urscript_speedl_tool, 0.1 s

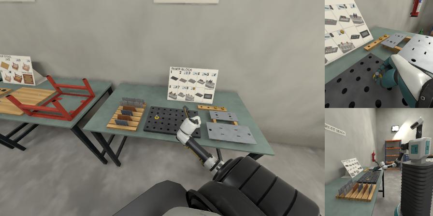R 210 615 528, -19 76 62, 96 0 29, 3, tips 16 35 124, 16 61 126, 7 45 63, -10 43 56, -22 42 50. Base. Head -32 42. Camera 636, 1 68 73, 100 -1 0

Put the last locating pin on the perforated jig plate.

speedl(in_tool([0.000, 0.000, 0.000, 0.00, 0.00, 0.00]), a=5)
rq_move(243)
set_thumb([-0.004, -0.036, 0.005])
set_index([-0.003, 0.037, 0.006])
set_middle([0.000, 0.000, 0.000])
set_ring([0.000, 0.000, 0.000])
set_little([0.000, 0.000, 0.000])
set_base([0.000, 0.000, 0.00])
set_head([0.00, 0.00])
